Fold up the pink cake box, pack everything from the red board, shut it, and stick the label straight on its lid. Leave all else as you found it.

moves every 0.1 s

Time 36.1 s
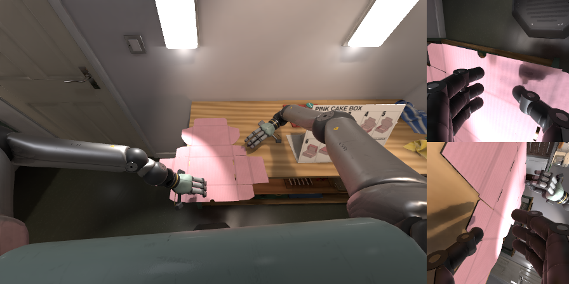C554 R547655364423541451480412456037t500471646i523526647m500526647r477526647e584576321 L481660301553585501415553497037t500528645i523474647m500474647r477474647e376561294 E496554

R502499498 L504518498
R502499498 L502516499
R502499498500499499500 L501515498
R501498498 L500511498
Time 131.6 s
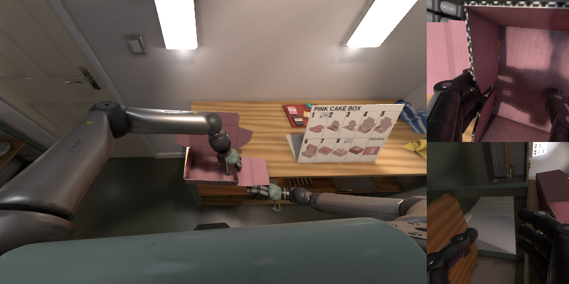C554 R545687312406526521475403505052t500464645i523534646m500534646r477534646e627593266 L521660332532595499405532503073t500575645i523481651m500483650r477480650e428567320 E496554

Li500519494m500512495r500519494
Li500518492m500506496r500518492
Li500515492m500501498r500517491
Li500508495
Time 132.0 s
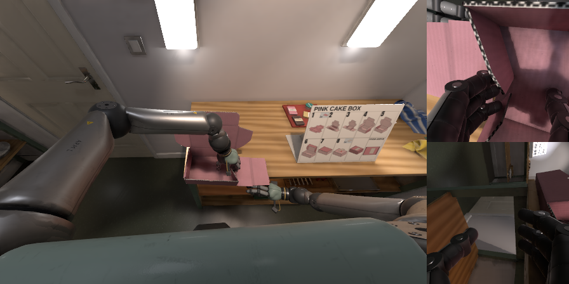C554 R545687312406526520475403505052t500464645i523534646m500534646r477534646e627593266 L521660332532595499405532503062t500575645i523503642m500495645r477503642e428567320 E496554

Li500500497m500499500r500504496
hold
hold
hold
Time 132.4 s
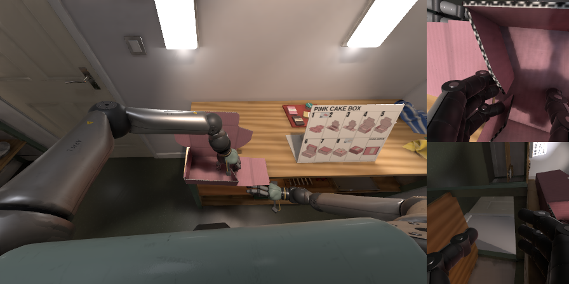C554 R545687312406526521475403505052t500464645i523534646m500534646r477534646e627593266 L521660332532595499405532503062t500574645i523501641m500494645r477504639e428567320 E496554

hold
R498484500r500501500
R497469500
R497461500500499500500
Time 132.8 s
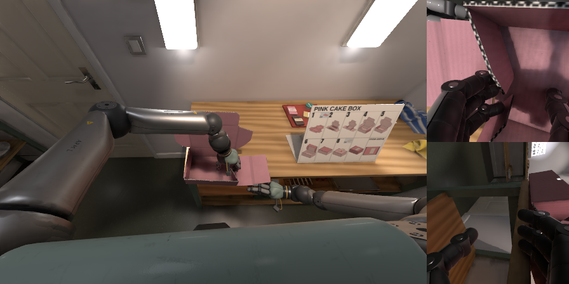C554 R545678312406526521474403505051t500464645i523534646m500533646r477535646e630588265 L521660332532595499405532503062t500574645i523501641m500494645r477504639e428567320 E496554

R497460500500496499500
R497459501499493498500m500502500
R495458501499491497500
R490460502499492495500m500504500r500499500
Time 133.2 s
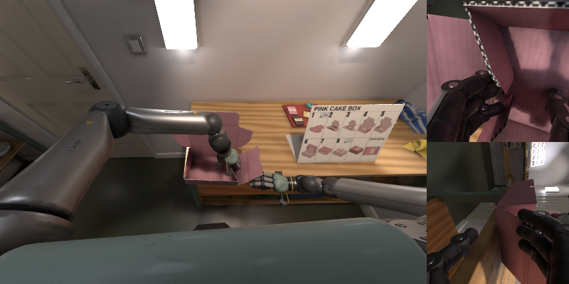C554 R543661313405530511470405504051t500464645i523534646m500532646r477534646e636575264 L521660332532595499405532503062t500574645i523501641m500494645r477504639e428567320 E496554

R484464503500493493500
R479472503500495492500m500504501
R479481502499496492500
R486491501r500501500
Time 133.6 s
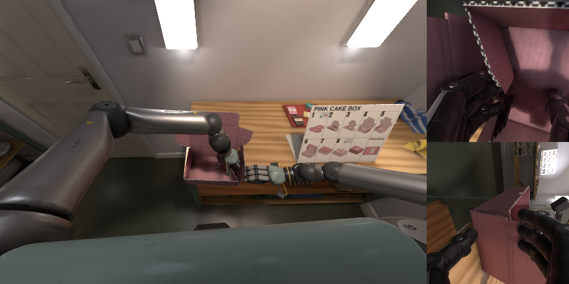C554 R536651314409540504460408502051t500464645i523534646m500533646r477533646e638568265 L520660332532595499405532503061t500574645i523501641m500495645r477504639e428567320 E496554

Rm500504501
Li500491506m500497501r500485508
Li500488506m500495501r500482507
Rm500506501 Li500486506m500494501r500482507
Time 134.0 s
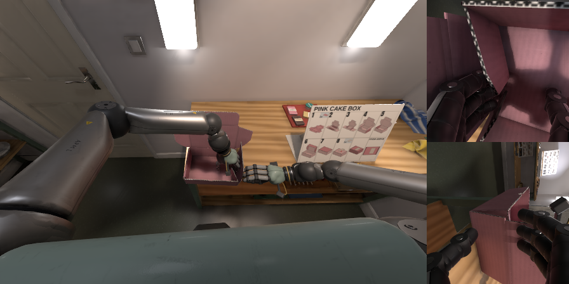C554 R536651314409540504460408502050t500464645i523534646m500532646r477533646e638568265 L520660332532595499405532503062t500574645i523495645m500494645r477494645e428567320 E496554

R500501499r500503501 Li500485505m500494501r500483505
R512509497501502503500m500507501 Li500489504m500499500r500488504
R525518495501504506500m500507501 Li500496502m500502500r500495502
R532527495501506507500r500501500 Li500512495m500504499r500512496
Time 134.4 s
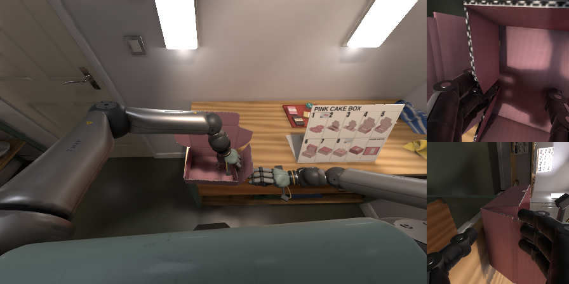C554 R543656313407535508465406503056t500464645i523534646m500538647r477535647e638568263 L521660332532595499405532503066t500574645i523483649m500491646r477482649e428567320 E496554

R531532497501507507500r500499500 Lm500506499
R523534497501507507500m500501500e494521503 Li500511496m500508499
R513530498501506505500m500497499 Li500502500m500502500r500503499
R506518499501504503500m500496499 Lt500501499m500499500
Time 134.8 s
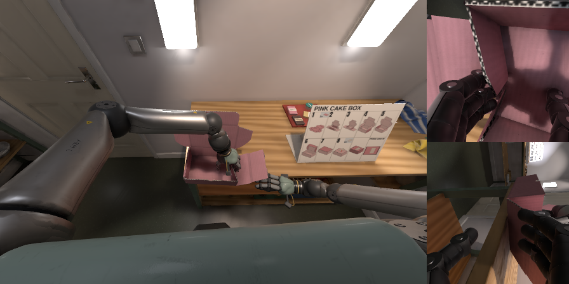C554 R552669312405526517474403504056t500464645i523534646m500538647r477535647e636576264 L520659332532595499405532503061t500575644i523494646m500497645r477493646e428567320 E496554

R501506498500502501500 Lt500502499i500505497
R499500499m500498500 Lt500500501i500507496m500498500r500507497
hold
Rm500499500 Li500503499r500507497
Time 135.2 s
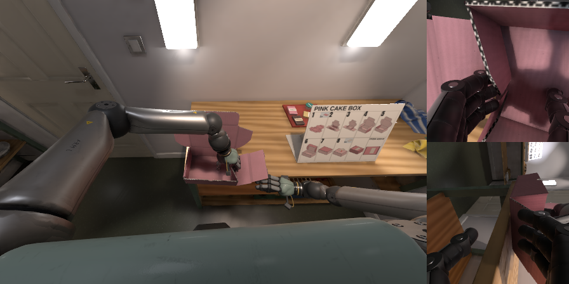C554 R552669312405526518475403505053t500464645i523534646m500535647r477535647e635578264 L521659332532595500405532503063t500576645i523498643m500494645r477496645e428567320 E496554

Lt500500499i501500500r500503499
Lt500501499i501500501r500501500
R498499500 Lt500502498i500503498r499499500
Lt500500499i500504498r500503498
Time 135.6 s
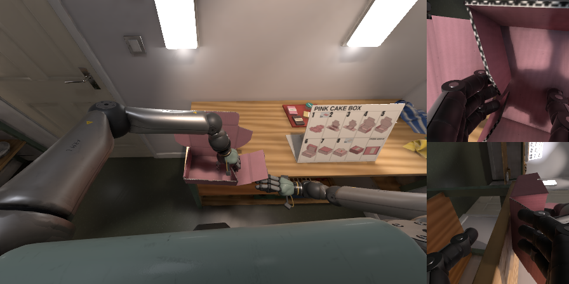C554 R552669312405526518475403505053t500464645i523534646m500535647r477535647e635578263 L521659332532595499405532503064t500576644i523499643m500494645r477497644e428567320 E496554

R499499500 Li500503498
Li500501500r500503499
Lt500500501r500501500
hold
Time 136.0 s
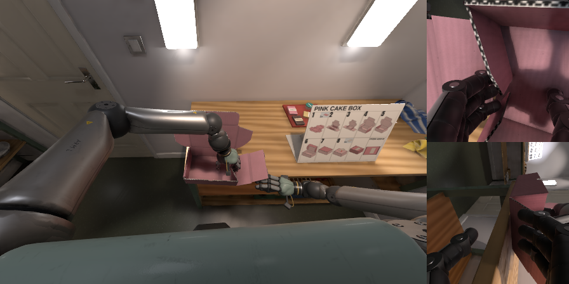C554 R552669312405526518475403505053t500464645i523534646m500535647r477535647e635578264 L521659332532595499405532503064t500575644i523499643m500494645r477499643e428567320 E496554

Lt500501500
Lt500500499
Lt500501499i500500499m500499500r500499500
Li500499500
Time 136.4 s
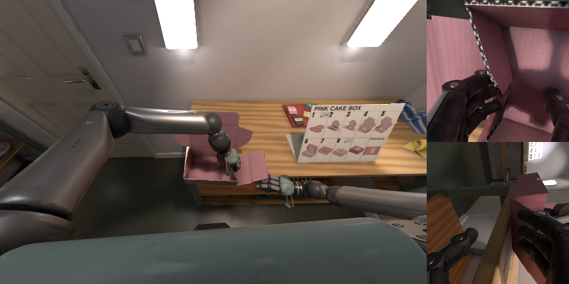C554 R552669312405526518475403505053t500464645i523534646m500535647r477535647e635578263 L521659332532595499405532503064t500575644i523499643m500494645r477498644e428567320 E496554

Lt500502500i500498500m500498500r500498500
Li500497500m500497500r500498499
Lt500504499i500492501m500493501r500492501
Li500482502m500486501r500482502
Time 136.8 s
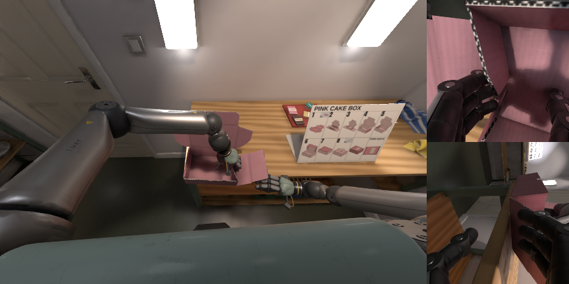C554 R552669312405526518475403505053t500464645i523534646m500535647r477535647e635578264 L521659332532595499405532503069t500576644i523493644m500489646r477492644e428567320 E496554

Lt500504499i500475502m500480501r500471502
Li500468501m500478501r500465500
L496499499i500470500m500476500r500470499
L495488498t500502498i500476501m500476500r500479500e491494500
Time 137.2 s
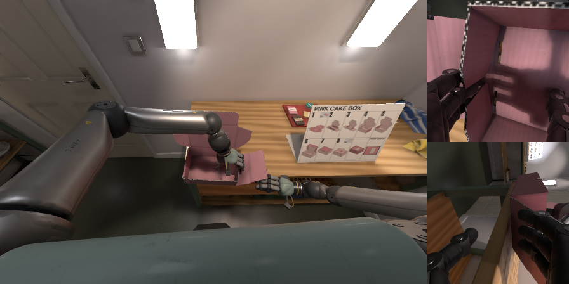C554 R552669312405526518475403505053t500464645i523534646m500535647r477535647e635577263 L520659332532595499405532503097t500578644i523458646m500463647r477456645e428567320 E496554

L497477498t500502498i500480501m500476500r500483501e490487501
L498472498t500499500i500481501m500476500r500485501e494484502
L499479498t500498501i500482500m500480499r500487501
L499489499t500497502i500485500m500484499r500484500
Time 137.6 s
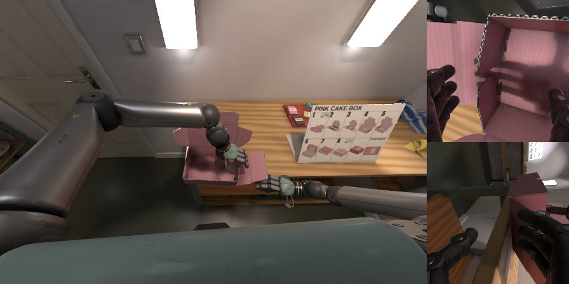C554 R552669312405526518475403505053t500464645i523534646m500535647r477535647e636577263 L520649331534594499406534503125t500577644i523435647m500435647r477437647e425561320 E496554

Li500489500m500490500r500491501
Li500494500m500493500r500492500
hold
L499490499t500496500i500504500m500505500r500504499
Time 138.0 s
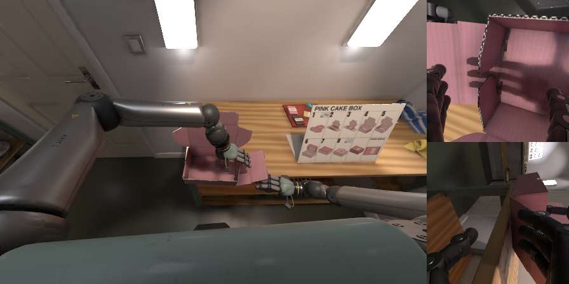C554 R552669312405526518475403505053t500464645i523534646m500535647r477535647e636577263 L520649331534594499406534503126t500576645i523426647m500426647r477427647e425561320 E496554

L497473499500501500500t500493500i500508500m500510500r500509500
L486467501500501501500t500491500i500511500m500511500r500511500
L470477503500501504500t500490499i500510499m500510499r500510499
L458490505500500506500t500491499i500510499m500510499r500510499
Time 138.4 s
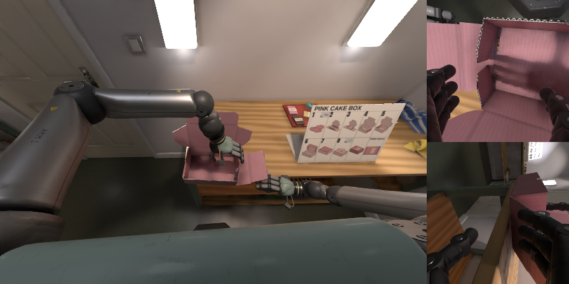C554 R552669312405526518475403505053t500464645i523534646m500535647r477535647e635577263 L511638333530595499405530504106t500564645i523440647m500440647r477441647e419554320 E496554

L454498506500500507500t500492500i500510500m500510500r500510500e479488496
L452502507500500507500t500493500i500510500m500510500r500510500e478488495
L453503507500500508500t500493500i500511500m500511500r500511500
L453502506500500508500t500492500i500512500m500512500r500512500
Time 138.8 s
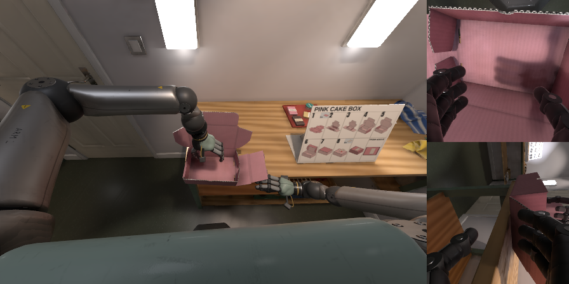C554 R553670312405526518475403505053t500464645i523534646m500535647r477535647e635578263 L493640335521598499402521504089t500557645i523450647m500451647r477452647e409550317 E496554

L452503506500500508500t500491500i500512500m500512500r500512500
L452503506501500507500t500491500i500512500m500512500r500512500
L451505506501500507500t500490500i500511500m500512500r500512500e480492491
L460511505500500506500t500490500i500511500m500510500r500506500e487491494
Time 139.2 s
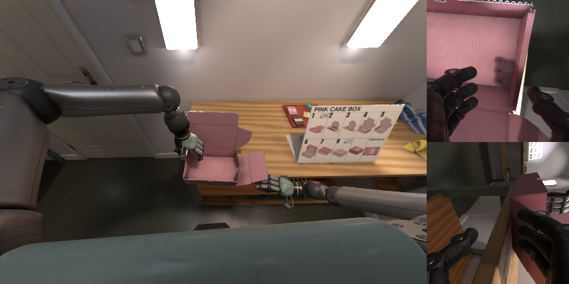C554 R553670312405526518475403505053t500464645i523534646m500535647r477535647e635578263 L470642339510600500401510504062t500547645i523466647m500467647r477467647e400548313 E496554

L474520504500500504500t500490500i500505500m500505500r500505500
L488525502t500490500i500505500m500504500r500504500
L496527500500500501500t500490500
L500526499i500501500m500501500r500501500
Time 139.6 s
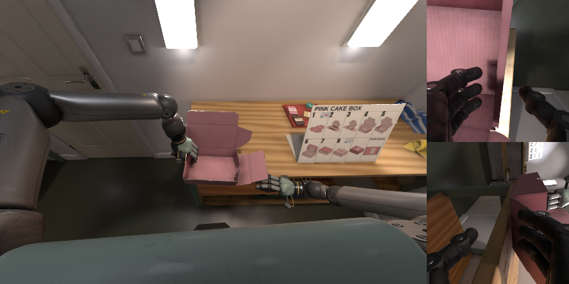C554 R553669312405526518475403505053t500464645i523534646m500535647r477535647e636577263 L465653340507600499400507504046t500536645i523472647m500472647r477472647e399550312 E496554

L500524499t500492498i500505499m500505499r500505499
L499518499t500498500i500501500m500501500r500501500
L499508499t500497500
Lt500492499i500503500m500502500r500503500
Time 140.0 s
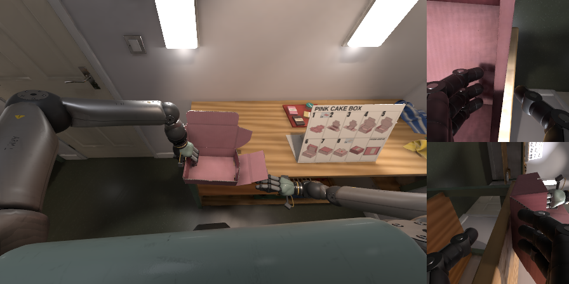C554 R553669312405526518475403505053t500464645i523534646m500535647r477535647e636577263 L465659340507600499400507504040t500531645i523473647m500473646r477473647e400555313 E496554

Lt500498500i500499500m500499500r500499500
hold
Lm500498500
Lt500499500i500502500m500502500r500502500
Lt500495500i500505500m500505500r500505500
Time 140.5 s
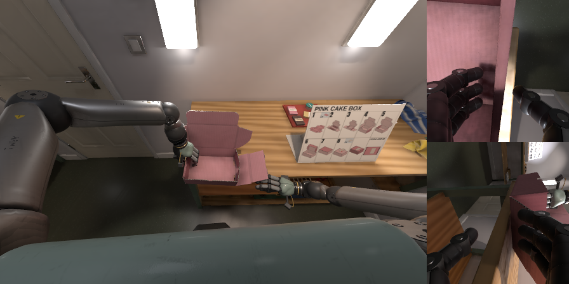C554 R553669312405526518475403505053t500464645i523534646m500535647r477535647e636577263 L465659340507600499400507504038t500529645i523473647m500473646r477473647e400555313 E496554

hold
Lt500495500i500505500m500505500r500505500
Lt500495500i500505500m500505500r500505500
Lt500495500i500505500m500505500r500505500
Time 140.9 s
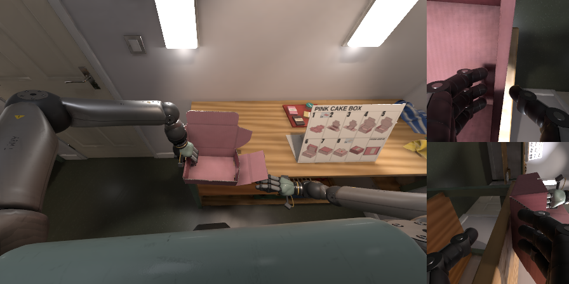C554 R553669312405526518475403505053t500464645i523534646m500535647r477535647e636577263 L465659340507600500400507504027t500524645i523479647m500479646r477479647e400555313 E496554

Lt500495500i500505500m500505500r500505500
Lt500495500i500505500m500505500r500505500
Lt500495500i500505500m500505500r500505500
Lt500495500i500505500m500505500r500505500
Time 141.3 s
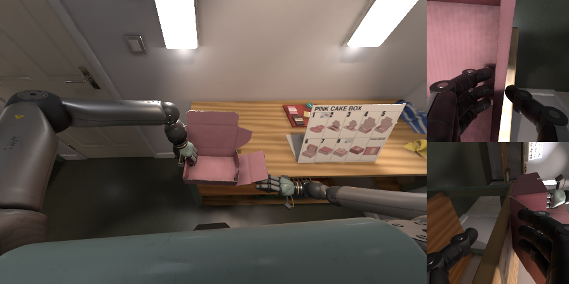C554 R553669312405526518475403505053t500464645i523534646m500535647r477535647e636577263 L465659340507600500400507504015t500518645i523485647m500485647r477485647e400555313 E496554

Lt500495500i500505500m500505500r500505500
Lt500495500i500505500m500505500r500505500
Lt500501500i500505500m500505500r500505500
Lt500501500i500503500m500501500r500501500
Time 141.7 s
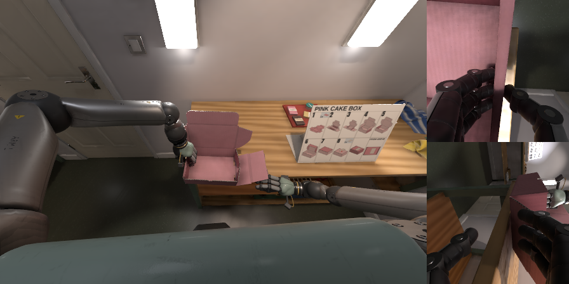C554 R553669312405526518475403505053t500464645i523534646m500535647r477535647e636577263 L465659340507600499400507504008t500514645i523489647m500489647r477489647e400555313 E496554

Lt500494498i500502499m500502499r500502499
Lt500487495i500504498m500504498r500504498
Lt500483493i500506497m500506497r500506497
Lm500506497r500507497
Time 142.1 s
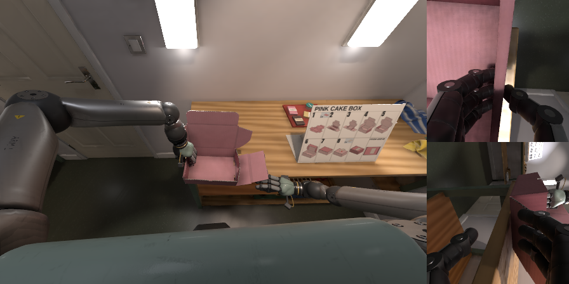C554 R553669312405526518475403505053t500464645i523534646m500535647r477535647e636577263 L465659340507600499400507504005t500513645i523491647m500490646r477490646e400555313 E496554

Li500507497m500507497
Li500508497r500508497
hold
R499497499
R497485499500498498500 L499502499
R495472500500496497500 L499504499
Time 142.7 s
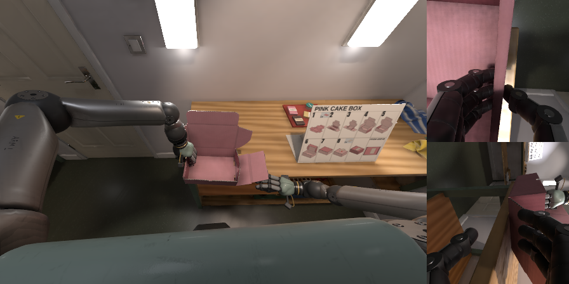C554 R552668312405526517474403505053t500464645i523534646m500535647r477534647e636575263 L465659340507600499400507504004t500513644i523491647m500490646r477491646e400555313 E496554

R496464501499495495500
R496463504499494494500
R498470515499494494500
R500479528499495495500
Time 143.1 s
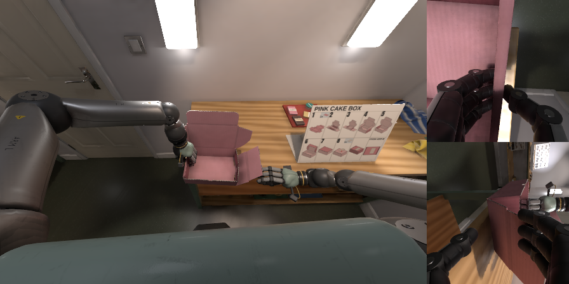C554 R551653315406534509466406503052t500464645i523534646m500534646r477534647e640565261 L465659340507600500400507504004t500512644i523491646m500491646r477491646e400555313 E496554

R499488537499497495500
R494493539500498496500
R483493530500498498500
R472493518500499501500
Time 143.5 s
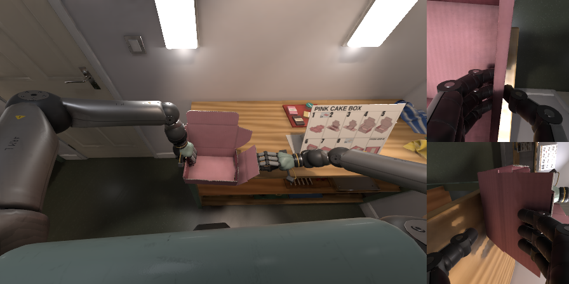C554 R550649329408539506461408502052t500464645i523534646m500534646r477534647e637568269 L465659340507600500400507504004t500512644i523491646m500491646r477491646e400555313 E496554

R467494508500500502500
R467494503500500502500
R469496502501500503500
R471497504501500503500r500501499
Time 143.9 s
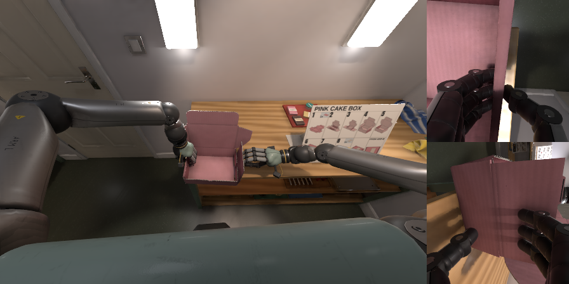C554 R536647333407536505464407502052t500464645i523534646m500534646r477534647e634573273 L465659340507600500400507504004t500512644i523491646m500491646r477491646e400555313 E496554

R475499506500500498500e492506515
R479500507499500492500
R484500507499500486500
R489502505499501482500
